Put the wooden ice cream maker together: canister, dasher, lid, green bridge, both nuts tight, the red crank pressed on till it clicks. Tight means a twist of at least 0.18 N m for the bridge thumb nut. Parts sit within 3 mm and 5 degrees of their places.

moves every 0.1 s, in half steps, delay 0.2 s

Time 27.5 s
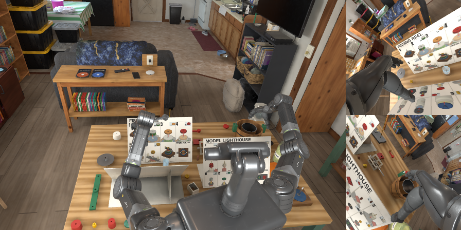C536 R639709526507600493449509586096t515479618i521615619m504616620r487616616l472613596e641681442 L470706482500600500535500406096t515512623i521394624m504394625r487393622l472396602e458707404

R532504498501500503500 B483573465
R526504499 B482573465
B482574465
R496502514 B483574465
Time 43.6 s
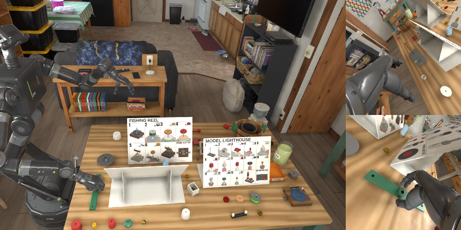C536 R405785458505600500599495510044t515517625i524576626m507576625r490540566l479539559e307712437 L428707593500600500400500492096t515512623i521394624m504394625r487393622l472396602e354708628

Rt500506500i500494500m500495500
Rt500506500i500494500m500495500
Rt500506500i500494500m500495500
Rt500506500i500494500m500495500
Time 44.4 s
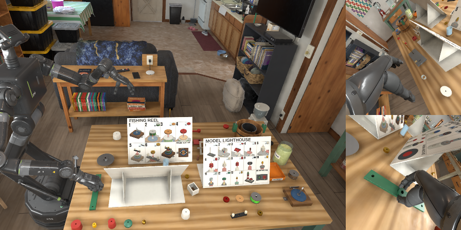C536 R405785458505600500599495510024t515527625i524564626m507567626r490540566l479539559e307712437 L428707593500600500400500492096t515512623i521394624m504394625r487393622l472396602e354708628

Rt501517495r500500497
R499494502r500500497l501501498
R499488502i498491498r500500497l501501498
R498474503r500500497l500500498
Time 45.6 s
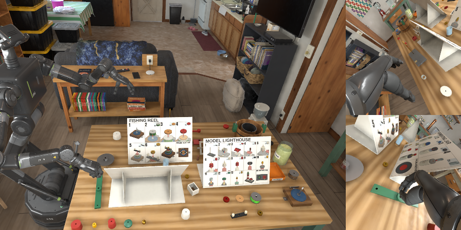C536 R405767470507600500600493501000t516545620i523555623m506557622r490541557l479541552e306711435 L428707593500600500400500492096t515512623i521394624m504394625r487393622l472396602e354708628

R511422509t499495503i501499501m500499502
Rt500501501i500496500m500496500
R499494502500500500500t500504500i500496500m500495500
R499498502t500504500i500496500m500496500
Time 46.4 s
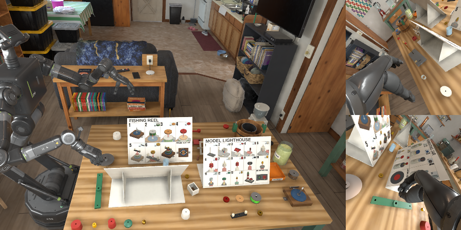C536 R408750474507600499599493492000t515542624i524552626m507552625r490540566l478539560e312710437 L428707593500600500400500493096t515512623i521394624m504394625r487393622l472396602e354708628

R485534502503492514500t500480501i501523502m500520501
R479556496504484521500t500478500i500517500m500520500
R478576478503478518500i499513499
R487584459502474513500m500505500
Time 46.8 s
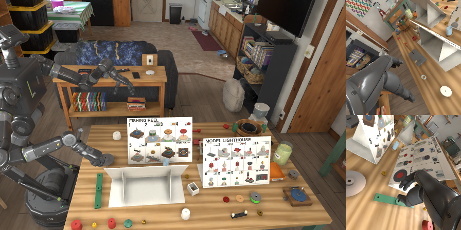C536 R406754475501600501600499496026t515528625i525568627m507568625r490540566l478539560e312710437 L428707593500600500400500492096t515512623i521394624m504394625r487393622l472396602e354708628

R497580442501476498500
R508570437499478486500
R513552444498482480500
R510532460497488482500
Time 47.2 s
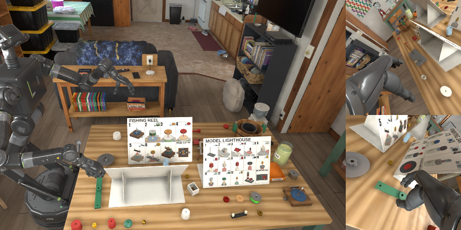C536 R404770467495600502599505512044t515517624i524576626m507576625r490540566l478539560e310710436 L428707593500600500400500492096t515512623i521394624m504394625r487393622l472396602e354708628

R506514478498494487500
R502504492
hold
hold
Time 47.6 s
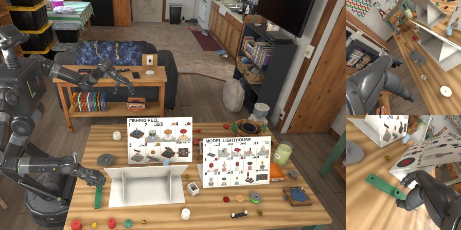C536 R407776459505600501598495520044t515517624i524576626m507576625r490540566l478539560e307710436 L428707593500600500400500492096t515512623i521394624m504394625r487393622l472396602e354708628

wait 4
R498498503
hold
hold
hold
R503506502
R508516502
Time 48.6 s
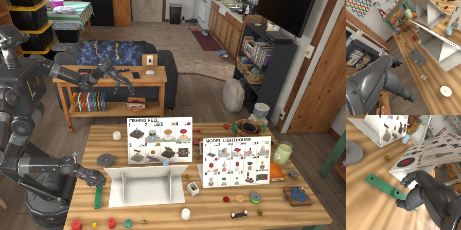C536 R407777460506600501598494519044t515517624i524576626m507576625r490540566l478539560e307711436 L428707593500600500400500492096t515512623i521394624m504394625r487393622l472396602e354708628

R509530505501500503500
R508534502
R502532504
R501520503
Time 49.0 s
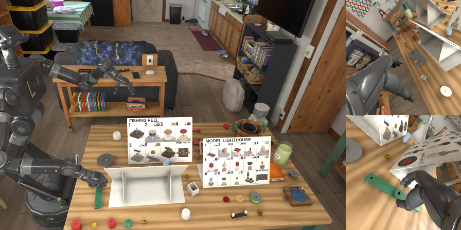C536 R408781460505600501598495519044t515517624i524576626m507576625r490540566l478539560e309713437 L428707593500600500400500492096t515512623i521394624m504394625r487393622l472396602e354708628

R499508502
hold
hold
hold
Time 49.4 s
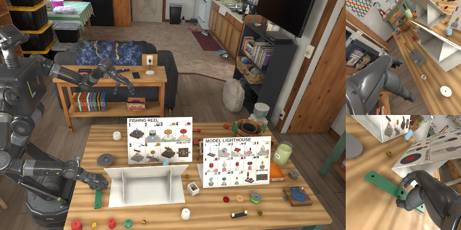C536 R409785460504600501598496520044t515517624i524576626m507576625r490540566l478539560e310716440 L428707593500600500400500492096t515512623i521394624m504394625r487393622l472396602e354708628

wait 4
Rt500506500i500494500m500495500
R499498502500502500500
Ri500494500m500495500
R499496502498500499500t500504500i500494500m500495500
Rt500504500i500494500m500495500
R497496501i500494500m500495500
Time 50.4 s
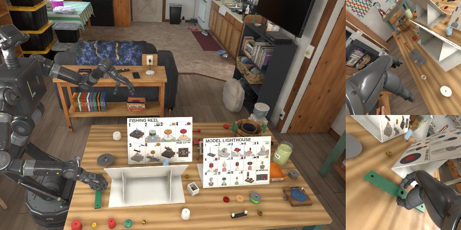C536 R409785460504600501598496519034t515522624i524570626m507571625r490540566l478539560e310716440 L428707593500600500400500492096t515512623i521394624m504394625r487393622l472396602e354708628

Rt500499500i500494500m500495500
Ri500494500m500495500
Rt500501500i500498500m500499500
Rt500509499i499497499m500499499r500500499l500501499
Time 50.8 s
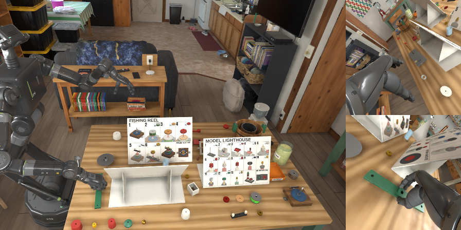C536 R409785460505600501598495519025t515524624i524564626m507566626r490540566l478539560e310716440 L428707593500600500400500492096t515512623i521394624m504394625r487393622l472396602e354708628

Rt501516497i499496498m500497498r500500497l501500497
Rt501518495i499494497m499494497l501501497
R499494502t501515496i499493497m499493497r500500497
R499490502t501515496i499490497m499491497r500500497l501500498
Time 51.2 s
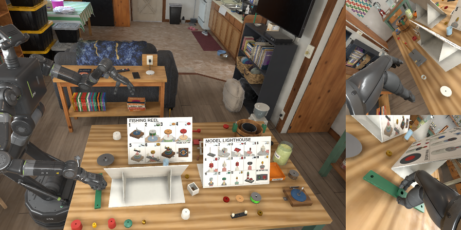C536 R409785460505600501598495519023t515526625i524562626m507564625r490540565l479539558e310716440 L428707593500600500400500492096t515512623i521394624m504394625r487393622l472396602e354708628

R499476502t501515496m500491497l500500498
R498462503t501516496r500500497l500500498
R492444516501502498500t501518495l500500498
R488432532500506500500r500501497l500501498
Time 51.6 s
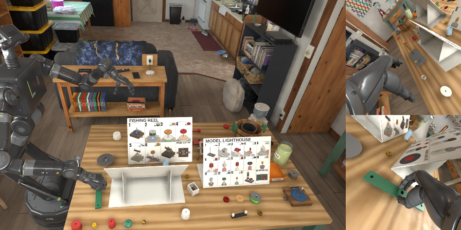C536 R409784460504600501598495519021t515527624i524561625m506564625r490540561l479539555e310715439 L428707593500600500400500492096t515512623i521394624m504394625r487393622l472396602e354708628

R486418550500512500500l500501498
R492410560498516499500l500501498
R505402557498518499500r499501498
R521396543498520499500
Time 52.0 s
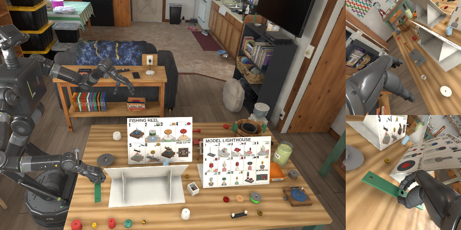C536 R408772464505600501599495516021t515527624i524561625m506564625r491541558l479540553e308712436 L428707593500600500400500492096t515512623i521394624m504394625r487393622l472396602e354708628

R533388522500520500500
R538384507500520500500t503518495m499491496r500502499l500501499
R533380496500518500500
R525378494500516500500
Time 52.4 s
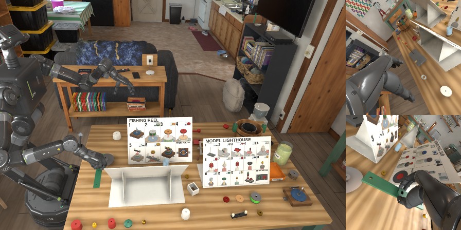C536 R411754473506600499600494503021t515527624i524561625m506564625r490542556l478541551e313712438 L428707593500600500400500492096t515512623i521394624m504394625r487393622l472396602e354708628

R515382495500514500500
R507390497502512501500
R501412498502510501500
R497438501
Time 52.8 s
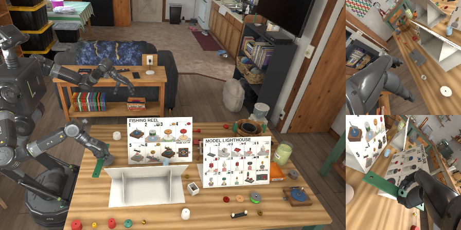C536 R416732471505600499599494492021t515527624i524561625m506563625r490543556l478542551e322707439 L428707593500600500400500493096t515512623i521394624m504394625r487393622l472396602e354708628

R496470502500502500500
R496486502
R497494501
hold
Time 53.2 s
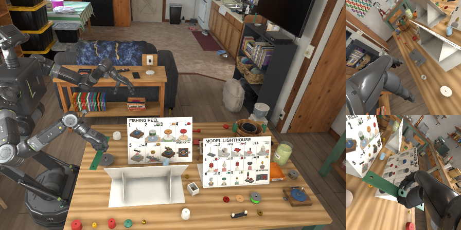C536 R417719471505600499599495487021t515527624i524561625m506563625r490543556l478542551e327704440 L428707593500600500400500492096t515512623i521394624m504394625r487393622l472396602e354708628

hold
B499503498
B498511490
B496522479
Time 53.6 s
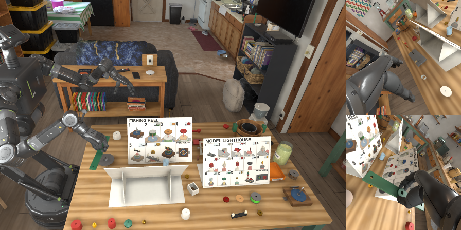C536 R417719471505600499599495487021t515527624i524561625m506563625r490543556l478542551e327704440 L428707593500600500400500493096t515512623i521394624m504394625r487393622l472396602e354708628

B494535468
B491546459
B490555451
B490561445
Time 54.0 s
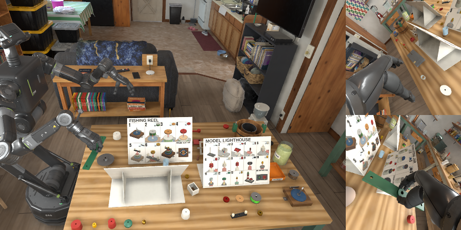C536 R408719472505600499598495480021t515527624i524561625m506563625r490543556l478542551e318704446 L427707593500600500400500499096t515512623i521394624m504394625r487393622l472396602e355708633

B489565441
B489567439
B489566440
B490565442
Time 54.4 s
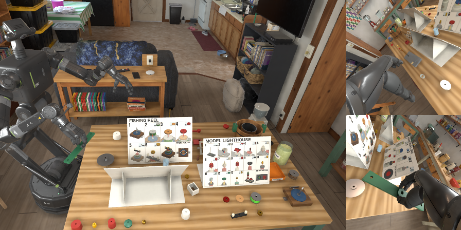C536 R386719480505600498593495465021t515527624i524561625m506563625r490543556l478542551e295704466 L425707596500600500401500515096t515512623i521394624m504394625r487393622l472396602e360708645

B490559447
Rt501518495i498491497m500492497 B491551454
B493541462
B495531472
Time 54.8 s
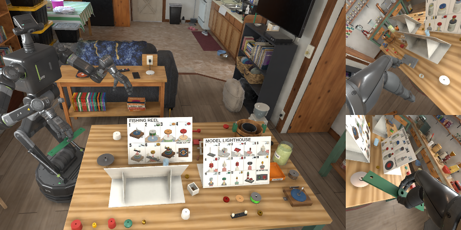C536 R366719490504600497587495450021t515527624i524561625m506563625r490543556l478542551e273704492 L423707599500600500405500531096t515512623i521394624m504394625r487393622l472396602e368708657

B496519483
B499508493
B502507494
B505515487
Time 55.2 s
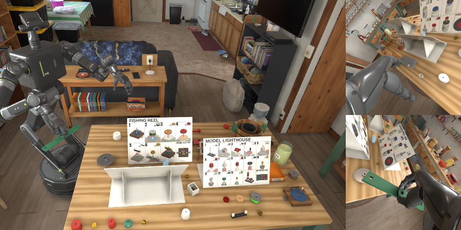C536 R358719496504600497583495444021t515527624i524561625m506564625r490543556l478542551e264704507 L423707600500600500407500538096t515512623i521394624m504394625r487393622l472396602e372708663

B508526477
B511537470
B514546463
B517553457
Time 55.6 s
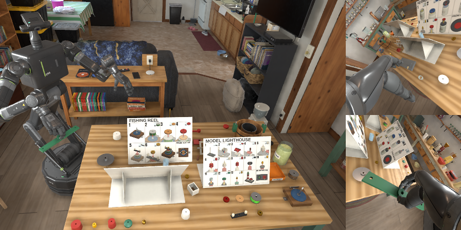C536 R356720496504600497580495440021t515527624i524561625m506564625r490543556l478542551e263704512 L425706597500600501409500542096t515512623i521394624m504394625r487393622l472396602e377708664

B519559451
B521563447
B522565445
B523566445
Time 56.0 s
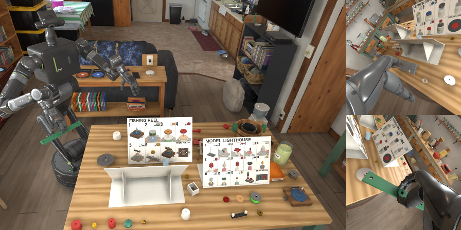C536 R354719507504600496572495431021t515527624i524561625m506564625r490543556l478542551e264704532 L436707598500600500415500553096t515512623i521394624m504394625r487393622l472396602e395708669

B522566445
B522564446
B520560450
B518554455
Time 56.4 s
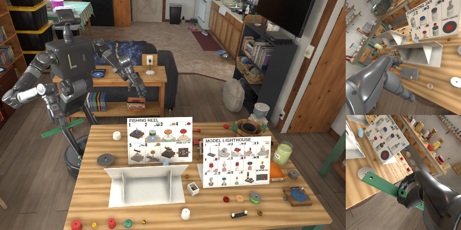C536 R352719518503600496560495420021t515527624i524561625m506564625r490543556l478542551e267704557 L448707595500600500425500566096t515512623i521394624m504394625r487393622l472396602e418708671

B515547461
B512539467
B509529476
B506519485
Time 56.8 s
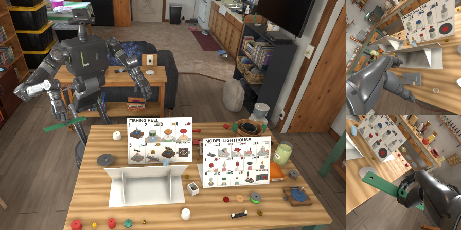C536 R353719526502600495549495413021t515527624i524561625m506564625r490543556l478542551e272704577 L457707591500600500434500575096t515512623i521394624m504394625r487393622l472396602e438708670

B503509493
B502504497
B506506496
B512513492
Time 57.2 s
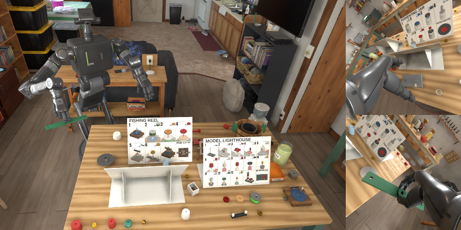C536 R353719529502600495546495411021t515527624i524561625m506564625r490543556l478542551e275704585 L460707590500600500437500578096t515512623i521394624m504394625r487393622l472396602e446708669

Rt503518495i498491497m500492497 B518520488
B523526486
B528530483
B533535479
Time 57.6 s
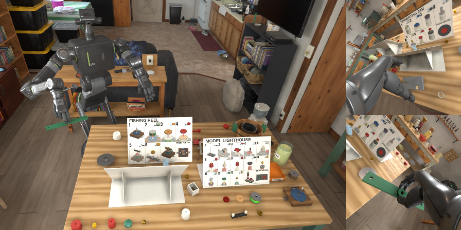C536 R355719528503600495543495410021t515527624i524561625m506564625r490543556l478542551e280704586 L464706586500600500439500579096t515512623i521394624m504394625r487393622l472396602e452708667

B537539476
B541543474
B544546473
B547550471
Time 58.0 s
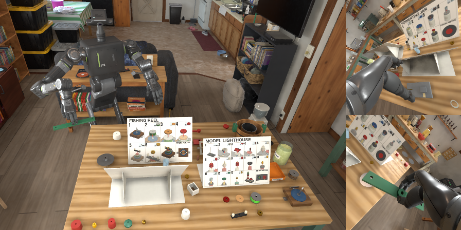C536 R367719527502600495538495408021t515527624i524561625m506564625r490543556l478542551e293704589 L478707578500600500444500583096t515512623i521394624m504394625r487393622l472396602e470708660

B549551470
B550552468
B555553464
B555554465
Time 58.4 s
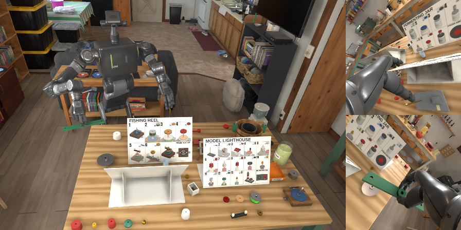C536 R380718524502600495531495405021t515527624i524561625m506564625r490543556l478542551e313704591 L496705567501600500450500587096t515512623i521394624m504394625r487393622l472396602e494708649

B554556471
B551555472
B549552470
B546548470
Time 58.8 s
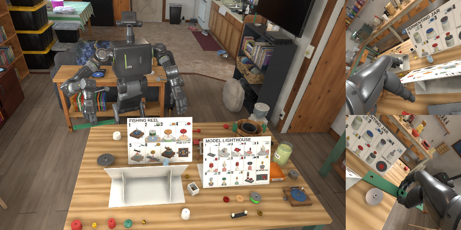C536 R399716521500600494522494403021t516527624i524561625m506564625r490543556l478542551e339705589 L518706552499600499459501591096t515512623i521394624m504394625r487393622l472396602e521707631

B542545471
B538541474
B535538477
B533535479
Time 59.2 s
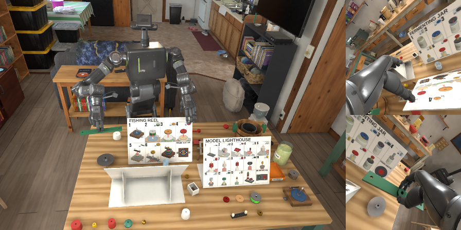C536 R409719512501600495513495401021t516527624i524561625m506564625r490543556l478542551e359705588 L530706532500600500468500595096t515512623i521394624m504394625r487393622l472396602e543707612

B528531482
B523525485
B518519489
R494500499 B513513492
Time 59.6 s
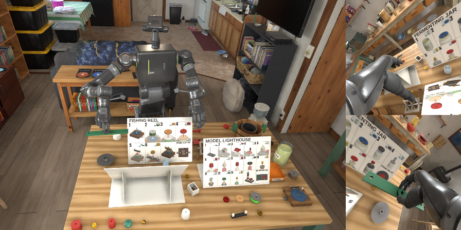C536 R419719508500600495507495400021t516527624i524561625m506564625r490543556l478542551e373705586 L541706521500600500473500596096t515512623i521394624m504394625r487393622l472396602e558707599

Rt501518494 B507508496
hold
L500502493
hold
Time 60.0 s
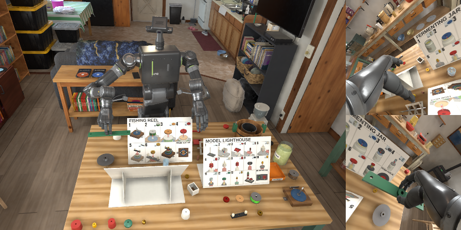C536 R422719506500600495505495400020t515527624i524561625m506564625r490543556l478542551e378705585 L544706517500600500475500597096t515512623i521394624m504394625r487393622l472396602e564707593

hold
hold
hold
hold
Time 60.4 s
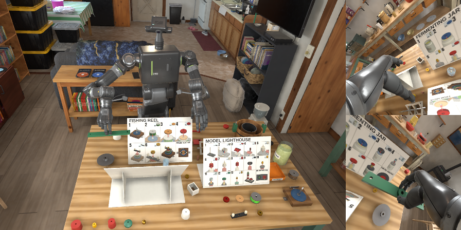C536 R421719506500600495505495400020t515527624i524561625m506564625r490543556l478542551e379705585 L543706517500600500475500597096t515512623i521394624m504394625r487393622l472396602e564707593

hold
hold
R505500496500500500500 L503504495
Li501500500r500507501l500501500
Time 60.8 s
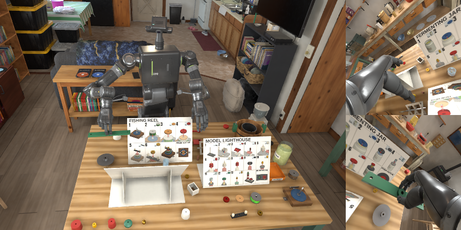C536 R421719506500600495505495400020t515527624i524561625m506564625r490543556l478542551e379705585 L544706517500600500475500597096t515512623i521394624m504394625r487393622l472396602e564707593

Li502500500m501500500r500533498l502518507
L503502495m502500500r502561474l505549500
Li502500500r502554453l507562474
Lr504529453l505542454
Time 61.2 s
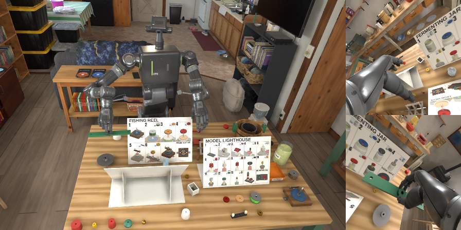C536 R422719506500600495505495400020t515527624i524561625m506564625r490543556l478542551e379705585 L544706517500600500475500597096t515512623i522395624m505394625r487417622l473407607e564707594

hold
Ll501500481
Lr500500495l501499493
L507506497t500495501i500508501m500505500r500499496
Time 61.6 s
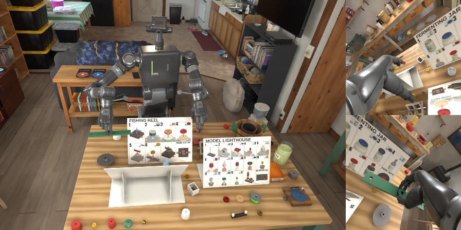C536 R422718506500600495505495400020t515527624i524561625m506564625r490543556l478542551e379705585 L544706517500600500475500597096t515512623i524395624m506394625r490460571l478461564e564707594

L512516503t500490501i500514501m500511500e531514519
L527530514500502500500t500489501i500514500m500512500e558518532
L544550524500504500500t500487500i500511500m500512500e579528550
L561566535t500488500i500512500m500512500e578544568
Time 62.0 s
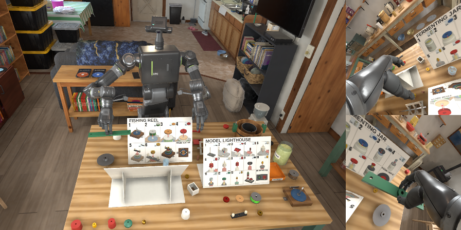C536 R422719506500600495505495400020t515527624i524561625m506564625r490543556l478542551e379705585 L545708518500600500475500597085t515505624i524406626m506402625r490460567l479460560e566707594

L569576540502504501500t500488500i500513500m500512500
L574578540502506501500t500487500i500512500m500512500
L577580539t500489500i500512500m500512500
L578580538500506500500t500490500i500512500m500512500
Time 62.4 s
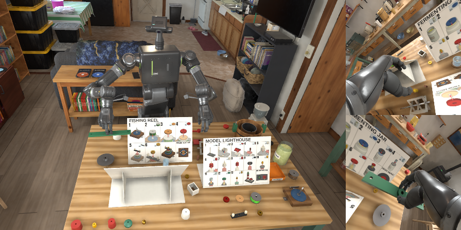C536 R422718507500600495505495400020t515527624i524561625m506564625r490543556l478542551e379705585 L556719526501600500477500597055t515490624i524422625m506417625r490460567l479460560e578713604

L578582538t500491500i500505500m500512500
L579582536500506500500t500490500i500504500m500505500
L580582537t500497500m500505500
L580582534502504501500t500496500
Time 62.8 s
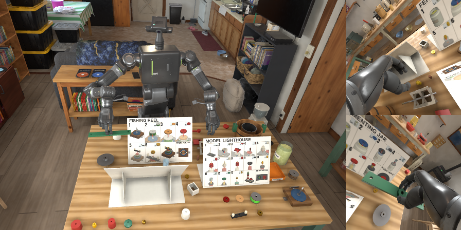C536 R422718506500600495505495400020t515527624i524561625m506564625r490543556l478542551e379705585 L570734534501600500481500598029t515477624i524433625m506432625r490460567l479460560e587721618

L577584535501504503500t500498499i500502499m500502499r500500499
L577584535499506502500t500492498i499504499m500504498r500500498l500500498
L577588535500506500500t500499500i500501500m501500500r500500499l500501500
L574588533t500497500i500501500m500502500
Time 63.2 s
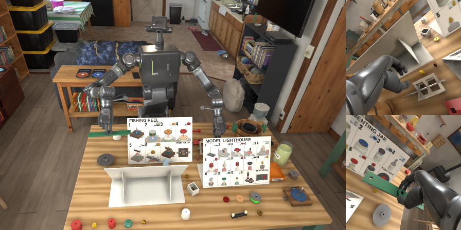C536 R422718507500600495505495400020t515527624i524561625m506564625r490543556l478542551e379705585 L585749542500600500484500599021t515472624i524436625m506435625r490460566l479460559e593726632

L567588529500504500500t501494498i500503499m500503499r500500497l500500498
R500502493 L554578523t500501501i500498501m500499501r500500501l500500501
L539562517500502500500i500497501l500500501
L523540509m500497501r500500502
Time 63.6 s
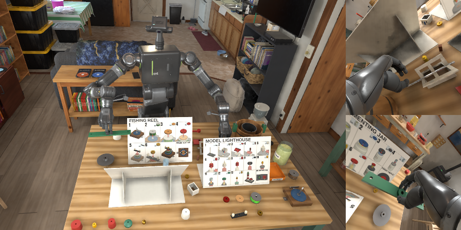C536 R422718507500600495505495400020t515527624i524561625m506564625r490543556l478542551e379705585 L597765548500600500487500599012t516466623i524439624m506438624r490460564l479461558e597727644

L513520501
L507512497t500501500
hold
hold
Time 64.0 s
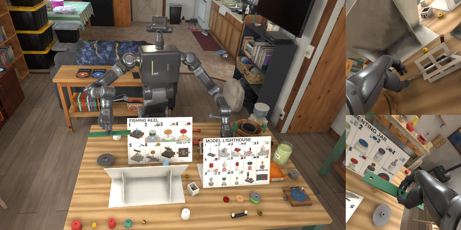C536 R422719506500600495505495400020t515527624i524561625m506564625r490543556l478542551e379705585 L601771551500600500488500599020t515471625i524435626m506435625r490460566l478461560e597728647

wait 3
L506510494
L507510492
hold
hold
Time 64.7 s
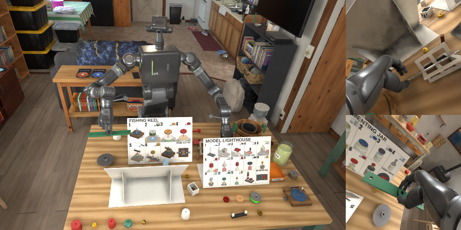C536 R422719506500600495505495400020t515527624i524561625m506564625r490543556l478542551e379705585 L601772551500600500488500599021t515471625i524435626m506435625r490460566l478461560e597728647

hold
L507520497500502500500
L507536497
L507548497502504501500
L507548497
